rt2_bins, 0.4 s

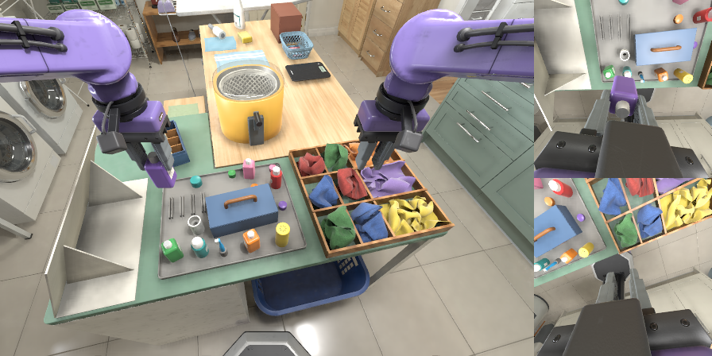R 443 -202 351, 0 0 -100, 0 -100 0, 22. L 441 216 352, 0 0 -100, -1 -100 0, 38. Base. Head 0 52. Camera 125 -1 703, 62 0 -79, 0 -100 0

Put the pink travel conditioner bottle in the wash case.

0 128 129 128 128 128 128 195 128 129 128 129 128 130 178 128 128 158 128 128
